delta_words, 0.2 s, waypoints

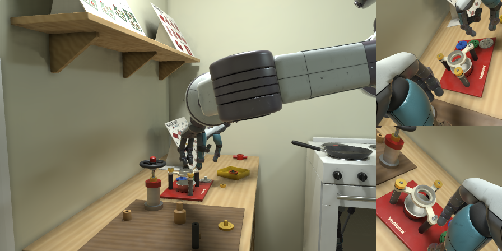R 90 314 1379, 0 100 0, -100 0 -3, 21, tips 22 29 153, 23 87 155, 8 54 93. L 18 268 1113, 0 100 0, 52 0 -85, 49, tips 21 -23 153, 30 -93 155, 6 -93 154. Base. Camera 457, 0 12 99, 100 1 0

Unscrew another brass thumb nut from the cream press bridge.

R left 20 up 13 near 3 cw 9 open 1t500499501i500500500m500500500 L right 0 open 1t500500500i500501500m500501500 B500500500
